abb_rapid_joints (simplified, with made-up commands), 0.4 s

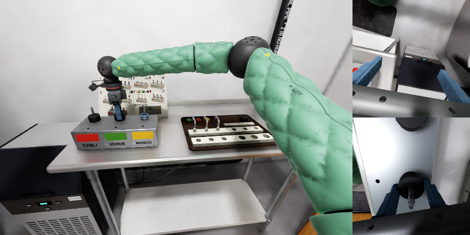R joints 114 7 -103 84 -66 83 -29, 754 199 1057, 0 0 -100, 98 22 0, 46. L joints 18 113 6 121 122 -98 31, 484 515 1201, 0 0 -100, 0 100 0, 110. Torso joints 555. Base. Head -6 27. Camera 150 -4 1344, 88 -10 -46, -10 -99 0
T_ROB_R: MoveAbsJ [113.5,7.1,-102.8,84.4,-65.8,83.0,-29.2], v10, fine, tool0;
T_ROB_R: g_MoveTo 46.1;
T_ROB_L: MoveAbsJ [17.8,113.4,6.1,121.4,121.9,-98.0,31.2], v10, fine, tool0;
T_ROB_L: g_MoveTo 110.0;
Set_torso [555.3];
Set_base [0.0,0.0,0.0];
Set_head [-6.0,27.1];

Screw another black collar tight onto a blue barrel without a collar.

T_ROB_R: MoveAbsJ [118.4,5.5,-109.3,84.4,-60.2,78.5,19.9], v80, fine, tool0;
T_ROB_R: g_MoveTo 42.4;
Set_base [0.0,0.2,0.0];
Set_head [-5.9,27.0];
